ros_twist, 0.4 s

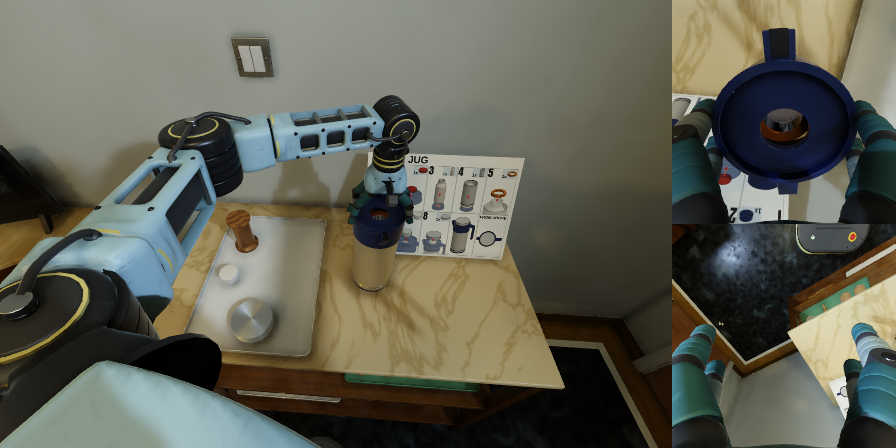R 365 -303 418, 0 0 -100, 0 100 0, 112, tips 19 -66 131, 19 66 131, -19 66 131, -19 -66 131. L 554 219 262, 0 0 -100, -56 83 0, 112, tips 18 65 131, 19 -64 131, -19 -64 132, -19 65 131. Base. Head 34 48. Camera 119 44 735, 55 38 -74, 56 -83 0

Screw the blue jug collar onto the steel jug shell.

right_twist: {linear: {x: 0.000, y: 0.000, z: 0.000}, angular: {x: 0.00, y: 0.00, z: 0.00}}
right_gripper: {position: 0.112}
right_thumb: {thumb_x: 0.000, thumb_y: 0.000, thumb_z: 0.000}
right_index: {index_x: 0.000, index_y: 0.000, index_z: 0.000}
right_middle: {middle_x: 0.000, middle_y: 0.000, middle_z: 0.000}
right_ring: {ring_x: 0.000, ring_y: 0.000, ring_z: 0.000}
left_twist: {linear: {x: 0.002, y: -0.003, z: -0.019}, angular: {x: 0.00, y: 0.00, z: 0.00}}
left_gripper: {position: 0.097}
left_thumb: {thumb_x: 0.000, thumb_y: 0.000, thumb_z: 0.000}
left_index: {index_x: 0.000, index_y: 0.000, index_z: 0.000}
left_middle: {middle_x: 0.000, middle_y: 0.000, middle_z: 0.000}
left_ring: {ring_x: 0.000, ring_y: 0.000, ring_z: 0.000}
cmd_vel: {linear: {x: 0.000, y: 0.000}, angular: {z: 0.000}}
head: {pan: 0.00, tilt: 0.00}
